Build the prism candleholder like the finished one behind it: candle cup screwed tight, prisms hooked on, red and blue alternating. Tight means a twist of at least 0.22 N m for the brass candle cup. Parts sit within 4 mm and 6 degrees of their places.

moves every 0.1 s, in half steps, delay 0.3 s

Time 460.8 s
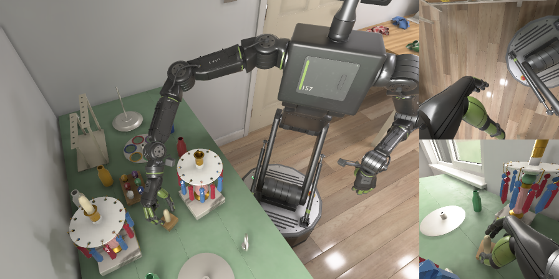C547 R459700354545582465439500421042t515519625i524575625m506575626r490540566l479539560e474627453 L660733413533562571504424565096t515512623i521394624m504394625r487393622l472396602e702671443

hold
Rt500507499i500496500m500494499
hold
Ri500496501m500494500
Rt500504500i500496500m500495500
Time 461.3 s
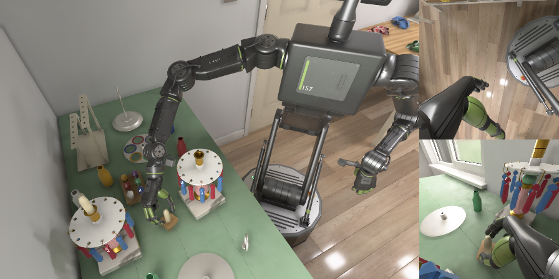C547 R459700353545582465439500421041t515519625i524575625m506575626r490540566l479539560e474627453 L660733413533562571504424565096t515512623i521394624m504394625r487393622l472396602e702671443

Ri500495500m500496500
Rt500503500i500494500m500495500
Rt500503500i500495500m500495500
R502498501t500504500i500495500m500495500
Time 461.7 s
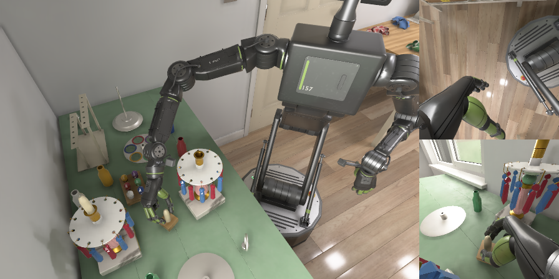C547 R459700353545582465439500421028t515526624i524570625m506568625r490540566l479539560e474627453 L660733413533562571504424565096t515512623i521394624m504394625r487393622l472396602e702671443

Ri500494500m500495500
Rt500504500i500495500m500495500
Rt500499500i500494500m501500500
Ri500494500m500501500
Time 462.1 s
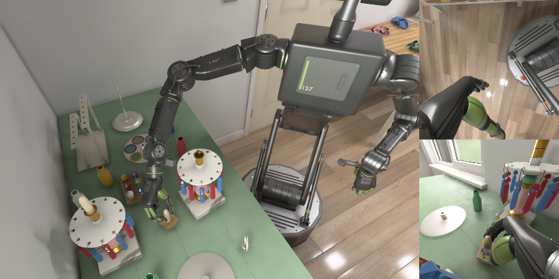C547 R459700354545582465439500421018t515529624i524563625m506562625r490540566l479539560e474627453 L660733413533562571504424565096t515512623i521394624m504394625r487393622l472396602e702671443

Ri500494500m500501499
Ri500494500
Rt500507499i499497499m500496499
Rt501514497i498495498m500493498r500500497l500500498
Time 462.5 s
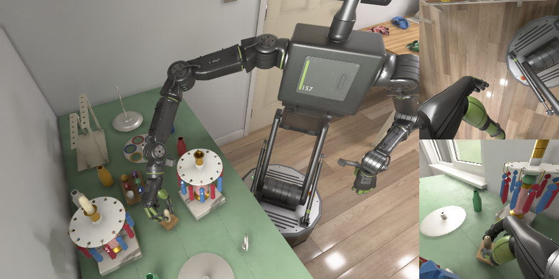C547 R459700354545582465439500421016t515528625i524557626m507562626r490540566l479539560e474627453 L660733413533562571504424565096t515512623i521394624m504394625r487393622l472396602e702671443

R503494500t501516496i498496497
R501484498t501515495i499494497m499493497r500500497l501500497
R500472500t501517494i499493496m499491496r500500497
R502468501t501518494i498492497m499490496r500500497l501501497
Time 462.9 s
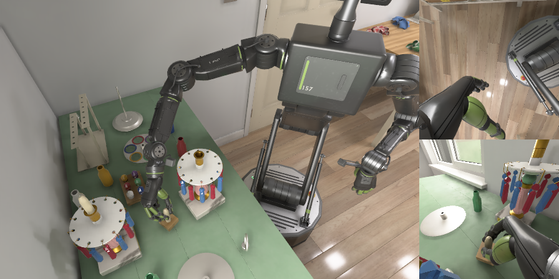C547 R459700354545582465439500421011t515531624i523554626m507560625r490540565l479539559e474627453 L660733413533562571504424565096t515512623i521394624m504394625r487393622l472396602e702671443

R502466501500498500500i498493497m500489495r500500497
R500458503500494500500m500488495r500500497l500500498
R498446506500488500500i499493497r500500497l500500498
R497430510500480500500
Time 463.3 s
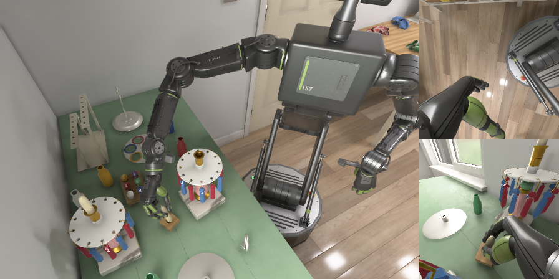C547 R459695353545582465439500421009t516533624i523553624m506561625r490540561l479540555e473624454 L660733413533562571504424565096t515512623i521394624m504394625r487393622l472396602e702671443

R501416516500474500500t501519493m499488494r500501498l500501498e496474519
R503404524500468500500t501520493i498493498m499487494e496470519
R507398527500464500500t501522492i498492497m499486493e497472515
R515396530501464498500t501525490i497491496m499484492r499501499l500501499e498476513
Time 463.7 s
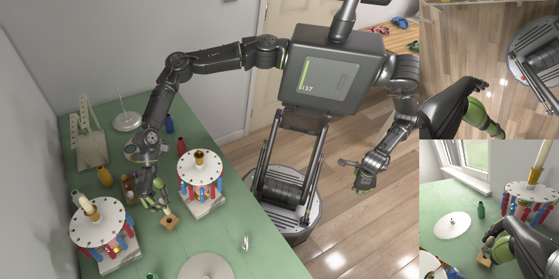C547 R459682355549582471449500414008t516533624i524552624m507560625r490540558l479540553e472621457 L660733413533562571504424565096t515512623i521394624m504394625r487393622l472396602e702671443

R524398532501464498500e497474508
R532402535500464500500r499501499e497474510
R540404536500466500500r500502499e499476512
R550412536501468498500e501478516
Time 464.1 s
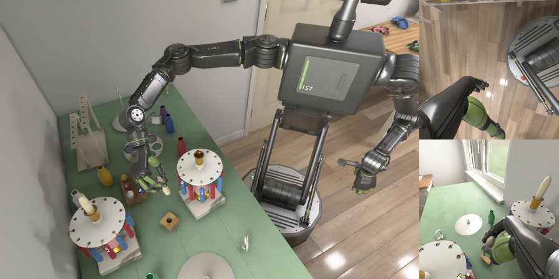C547 R461661362555582484472500404007t516534624i523551624m507560625r490541557l479541552e471614461 L660733413533562571504424565096t515512623i521394624m504394625r487393622l472396602e702671443

R556420535501470498500t501524490i499493497m499482491e501480516
R558434529501474498500t503517493i498489496m499495499
R554448524500478500500t500492503i502504502m500507505r500500502l500499501
R548466519500484500500t500497504i501500502m500502505r500497510l501498508
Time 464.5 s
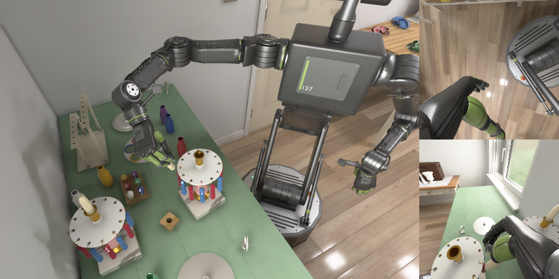C547 R471642371557582498497500400000t515543621i522550623m506550620r490543556l478541551e471609464 L660733413533562571504424565096t515512623i521394624m504394625r487393622l472396602e702671443

R535482513501488498500t500499502
R518492506t500503501m500497501
Rt500505499i499497499m500498499r500500502l500500502
Rt501515495i498492497m499493496r500501498l500500499
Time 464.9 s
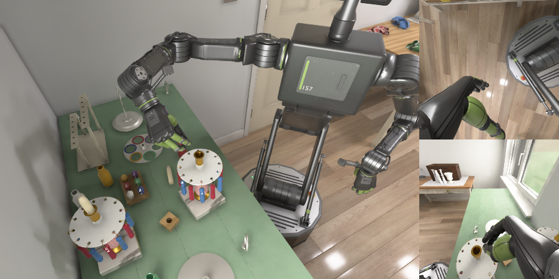C547 R481632376556582506511500401000t515538624i524552626m506553625r490541562l479540556e471607467 L660733413533562571504424565096t515512623i521394624m504394625r487393622l472396602e702671443

R503498500t503525489i497488494m499488493r500500497l500500497
Rt502519492i498491496m499491495r500500497l501500497 B501492500
Rt501509497i499496498m499496498r500500497l501501497 B502479499
Rt500501499i499500500m498500500r500500497l501501498 B503468499
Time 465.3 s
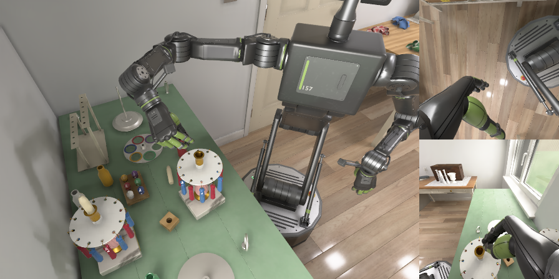C547 R482632377557582508513500401000t515542624i523550625m506550625r490540565l479539559e471607467 L660733413533562571504424565096t515512623i521394624m504394625r487393622l472396602e702671443

Rr500500497l500500498 B503465499
Rr500501498l500500498 B503472499
Rt501502499 B502486499
Rl500501500
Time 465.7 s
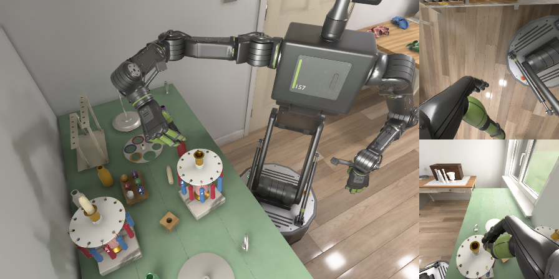C547 R474631379557582508513500401000t515542624i524550625m506550625r490540561l479540555e464607469 L651733416533562571504424565096t515512623i521394624m504394625r487393622l472396602e694671445

Rr500501501l500500501
hold
hold
hold
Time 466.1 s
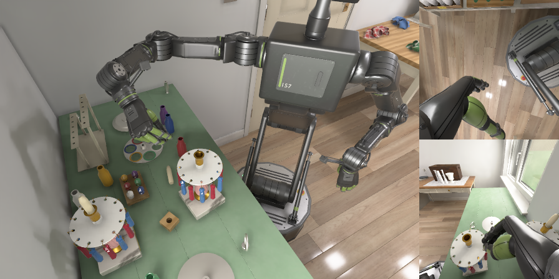C547 R467632381557582508513500401000t515542623i524551626m506550625r490541559l479541554e456606471 L644733417534562571504424565096t515512623i521394624m504394625r487393622l472396602e687671447

hold
hold
hold
hold
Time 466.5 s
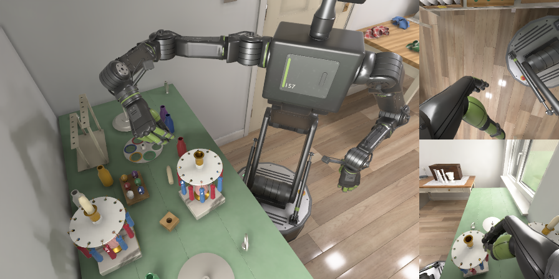C547 R468632381557582507513500401000t515542623i524551626m506550625r490541560l479540555e456607471 L645733417534562571504424565096t515512623i521394624m504394625r487393622l472396602e687671447

R496512499499494504500
R484530498499488509500t501497500i500503500m501504500r500500501l500500501
R478550497497482510500t500486501i502513501m501514501r499500502l501499502
R476564495497476515500t500478501i502521500m500518501r499501503l501498503
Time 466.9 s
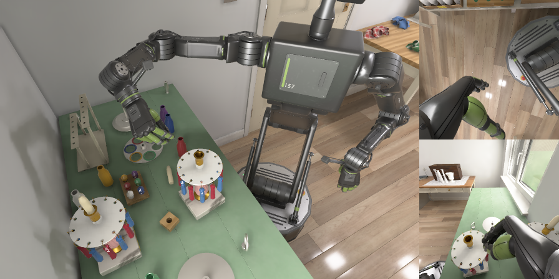C547 R468632381557582508513500401000t515542623i524551626m506550625r490541560l479540555e456607471 L645733417533562571505424565096t515512623i521394624m504394625r487393622l472396602e687671447

R475574494494472518500t500480501i501521500m500519501r499500503l501498503
R475576494493470520500i499514499m500514500r500500502l500500502
R473574496492470519500t500495500l500500501
R475568497490468517500i499502500r500499501l500501501e504512466
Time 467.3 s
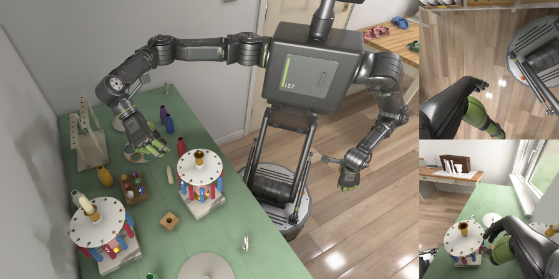C547 R462644381547587514528500404023t515527624i525565626m506565626r490542563l479539557e456609466 L645733417534562571504424565096t515512623i521394624m504394625r487393622l472396602e687671447

R477564501490468517500
R479558502489470519500r500499501
R480556503487470518500r500499501
R482550504486468517500
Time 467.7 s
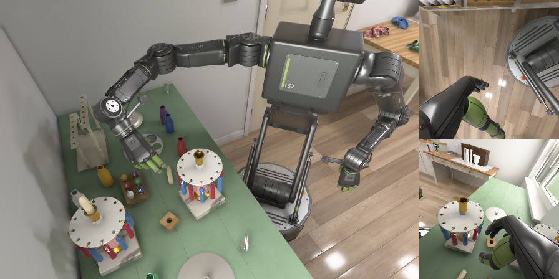C547 R455661380531594517550500413042t516518624i524575625m506576625r490541565l479539559e457612458 L645733417534562571504424565096t515512623i521394624m504394625r487393622l472396602e687671447

R484548506484468516500
R487544508485468514500
R487542511485470514500
R489538512483470513500
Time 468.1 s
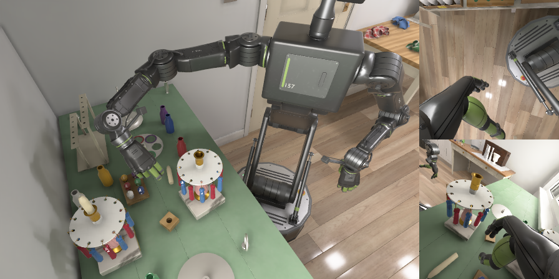C547 R450674381514598513569500427042t515518624i524575626m506576625r490540566l479539559e458616454 L645733417534562571504424565096t515512623i521394624m504394625r487393622l472396602e687671447

R491536516482468512500
R493532517480468510500
R496528519481470509500
R498526523480470508500e494504518
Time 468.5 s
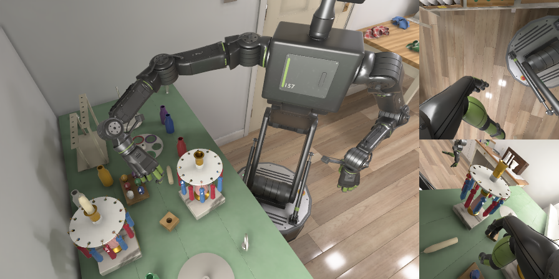C547 R446683382502600503584500445042t515518624i524575626m506576625r490540566l479539559e458620453 L645733417534562571504424565096t515512623i521394624m504394625r487393622l472396602e687671447

R500524524481468506500
R500520527481468506500
R505518531479468505500
R508516533479470502500
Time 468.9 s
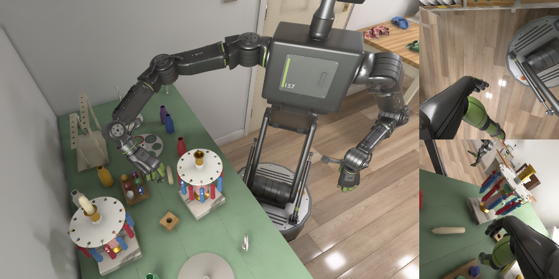C547 R445690386496599488594500467042t515518624i524575626m506576625r490540566l479539559e458622457 L645733417534562571504424565096t515512623i521394624m504394625r487393622l472396602e687671447

R510514537479470502500
R513512541480470500500
R517508544480468498500
R522504548480468498500
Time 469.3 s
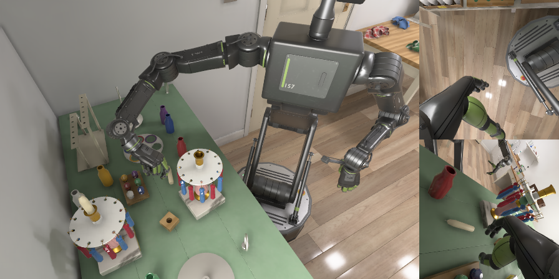C547 R446694392497596472599500490042t515518624i524575626m506576625r490540566l479539559e457624463 L645733417534562571504424565096t515512623i521394624m504394625r487393622l472396602e687671447

R527502549482472497500
R526502546485478497500
R524504539488482496500
R520506531492486497500
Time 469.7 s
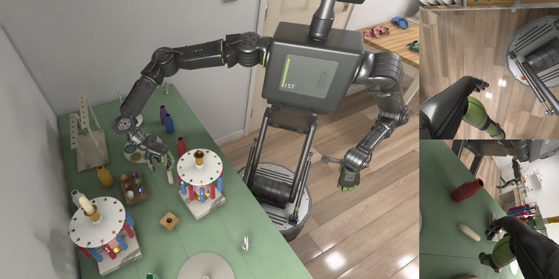C547 R450696402506591458599500513042t515518624i524575626m506576625r490540566l479539559e457624472 L645733417534562571504424565096t515512623i521394624m504394625r487393622l472396602e687671447

R513504517496492499500
hold
hold
hold
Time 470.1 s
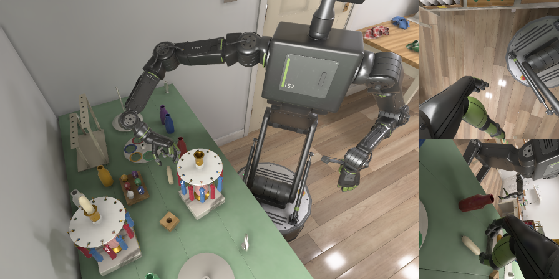C547 R455697410513587452597500526042t516518624i524575626m506576625r490540566l479539559e458622480 L645733417534562571504424565096t515512623i521394624m504394625r487393622l472396602e687671447

hold
R499516494
R499532492503500500500
R499536492
R499532492502500501500e500512476
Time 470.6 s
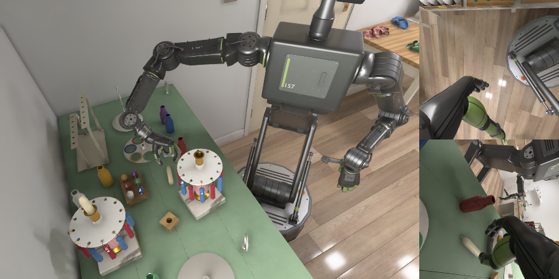C547 R455698410513587452597500526042t515518624i524575626m506576625r490540566l479539559e458622480 L645733417534562571504424565096t515512623i521394624m504394625r487393622l472396602e687671447

R500526493502500501500
R502520494
R503522495
R503520495
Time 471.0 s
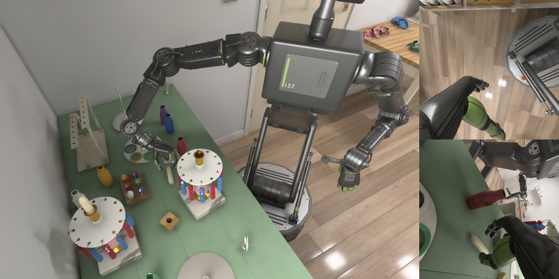C547 R454705408513587453597500526042t515518624i524575626m506576625r490540566l479539559e458625475 L645733417534562571504424565096t515512623i521394624m504394625r487393622l472396602e687671447

R503520495
R502516497
R502508497
hold
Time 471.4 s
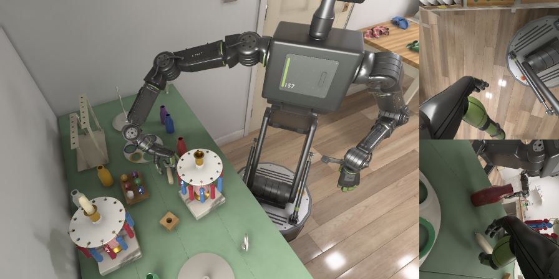C547 R454710407513587453596499526042t516518624i524575626m506576625r490540566l479539559e458628472 L645733417534562571504424565096t515512623i521394624m504394625r487393622l472396602e687671447

R501504498
hold
Rt499505500i500495500m500495500
hold
Rt500505500m500495500
Rt500505500i500495500m500495500
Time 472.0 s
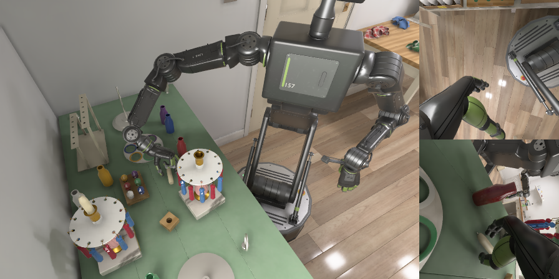C547 R455712407514587453597499526042t515518624i524575625m506576625r490540566l479539559e458629471 L645733417533562571505424565096t515512623i521394624m504394625r487393622l472396602e687671447

R500504497t500504500i500494500m500495500
Rt500504500m500495500
Rt500504500i500494500m500495500
Rt500505500i501493500m500495500
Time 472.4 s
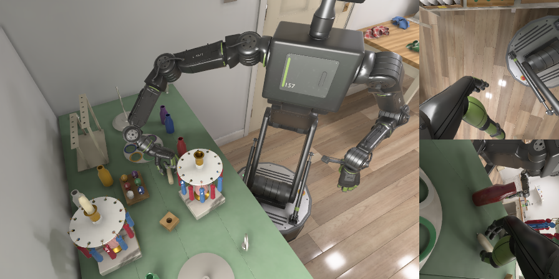C547 R455712407514587453596499526032t515524625i523573626m506570625r490540566l479539559e458629471 L645733417533562571505424565096t515512623i521394624m504394625r487393622l472396602e687671447

Rt500505500m500495500
Rt500504500i500492499m500494500
Rt500505500i500490499m500494500
Rt500500499i500491499m500500499 L498498499
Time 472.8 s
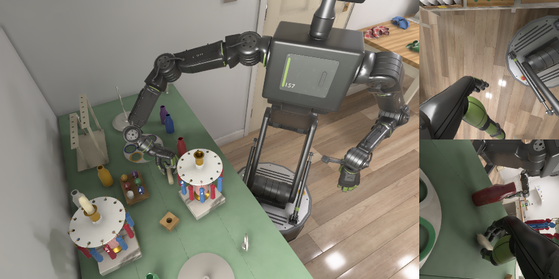C547 R455712407514587453596499526023t515529625i523570626m506563626r490540566l479539559e458629471 L645733417533562571505424565096t515512623i521394624m504394625r487393622l472396602e687671447

Rt500500499i500493499
Rt500503499i500498499m500497499
Rt500508499i500496499m500494499r500500499
Rt501512497i500495498m499493498r500500497l500500497
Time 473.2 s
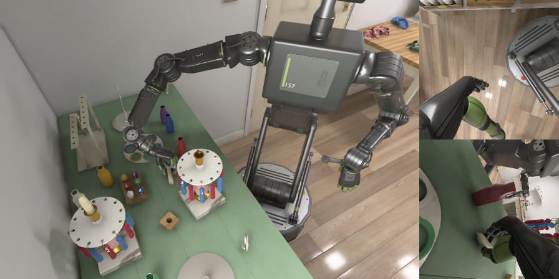C547 R455712407514587453596499526015t515531625i524563626m507560626r490540566l479539559e458629471 L645733417533562571505424565096t515512623i521394624m504394625r487393622l472396602e687671447

Rl501500497
Rr500500497
Ri499495499m500494498r500500497l501501498
Rl501500498
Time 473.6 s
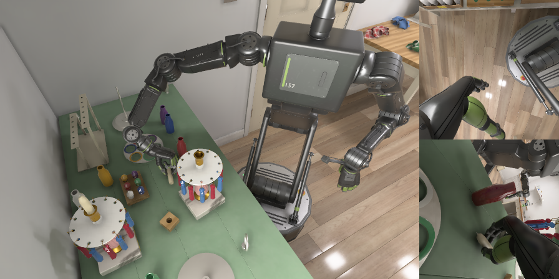C547 R455712407514587453597499526014t515532625i524562626m507560626r490540565l479539559e458629471 L645733417533562571505424565096t515512623i521394624m504394625r487393622l472396602e687671447

Rt501510498r500500497l500500498
Rr500501497l500500498
hold
Rr500501497l500501498
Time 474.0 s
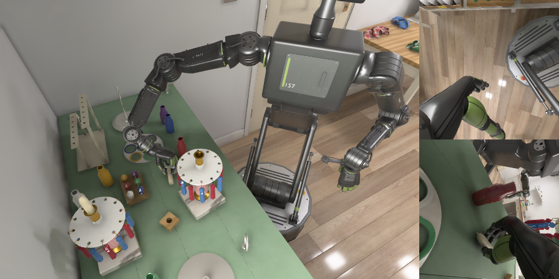C547 R455712407514587453597499526013t515532624i523562626m506560626r490540561l479540555e458629471 L645733417533562571505424565096t515512623i521394624m504394625r487393622l472396602e687671447

hold
hold
R498496499t502511497i500494498m500493497r500501499l500501499
R498486499
R500476497t501510497i499495498r500502499l500501499
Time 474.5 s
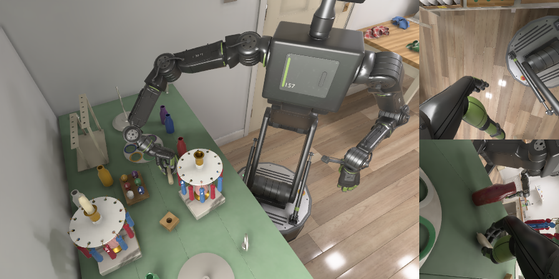C547 R455712407514587453597499526014t515532625i523562626m506560626r490541557l478540552e458629471 L645733417533562571505424565096t515512623i521394624m504394625r487393622l472396602e687671447

R501470498t500508498i499497499m499495498
R503468500r500501500
R502468501t500509497l501500501
R503472500
